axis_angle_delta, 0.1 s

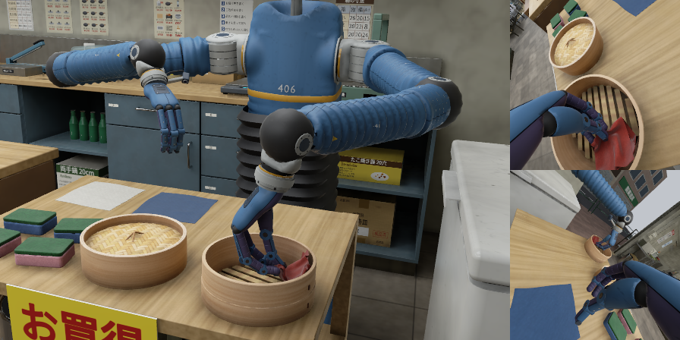R 639 -152 911, 6 6 -100, 71 70 9, 39, tips 15 14 144, 23 69 142, 6 68 142, -10 69 138. L 936 206 809, -11 39 -92, -25 88 40, 0, tips 15 -36 143, 23 -48 142, 6 -49 142, -10 -43 138. Camera 1719 409 1229, -91 -29 -30, -31 95 3

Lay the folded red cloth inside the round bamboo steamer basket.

right position: 0.0 0.0 0.0; rotation: -0.66 0.15 -0.73 0.1; thumb: 0.0 0.0 0.0; index: 0.0 0.0 0.0; middle: 0.0 0.0 0.0; ring: 0.0 0.1 0.0
left position: 0.5 -1.9 -1.1; rotation: -0.93 -0.37 -0.01 3.6; thumb: 0.1 -1.1 -0.1; index: -0.1 0.6 -0.3; middle: 0.0 0.4 -0.1; ring: 0.0 -0.1 0.0
